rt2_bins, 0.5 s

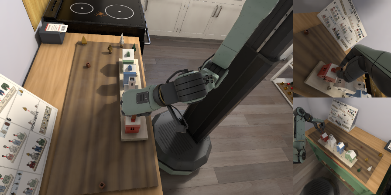R 570 47 166, -16 -31 -94, 90 -44 -1, 4, tips 20 38 148, 22 69 150, 8 53 78, -13 51 69. Base. Camera 765 324 695, -41 -47 -78, -86 49 15

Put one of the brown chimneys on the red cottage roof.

0 129 127 127 128 128 132 255 128 128 128 128 128 128 128 128 128 128 128 128 128 128 128
